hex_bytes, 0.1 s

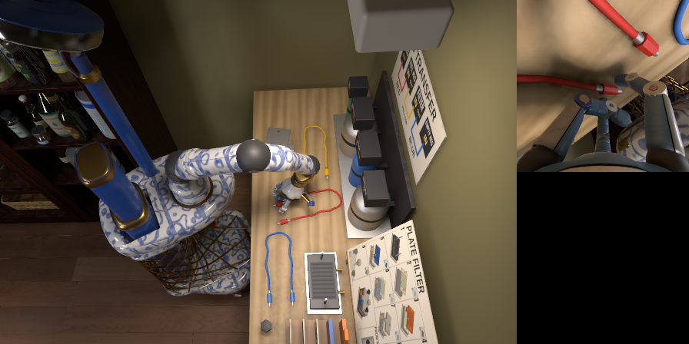R -7 1381 658, -40 91 -12, -87 -41 -25, 41, tips 0 28 102, 25 14 146, -25 14 147. Base. Camera 2154, -6 86 50, 100 7 0

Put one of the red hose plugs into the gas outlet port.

7FA7FC7FF800800800B6E800800800800800800800800800800800800
